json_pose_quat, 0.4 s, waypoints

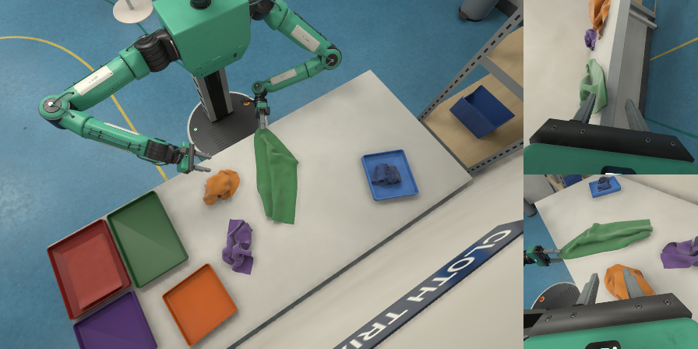R 524 -282 967, 37 65 -66, 87 -49 0, 45. L 407 44 767, 85 -47 -25, -28 1 -96, 56. Base. Camera 1023 -316 2015, -31 17 -94, 53 85 -1
{"right": {"position": [0.524, -0.282, 0.967], "rotation": [0.208, -0.786, -0.458, -0.358], "gripper": 0.045}, "left": {"position": [0.407, 0.044, 0.767], "rotation": [0.276, -0.444, 0.653, -0.548], "gripper": 0.056}, "base": [0.000, 0.000, 0.000]}

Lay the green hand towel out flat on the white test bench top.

{"right": {"position": [0.523, -0.285, 0.968], "rotation": [0.212, -0.786, -0.454, -0.362], "gripper": 0.044}, "left": {"position": [0.413, 0.042, 0.767]}}
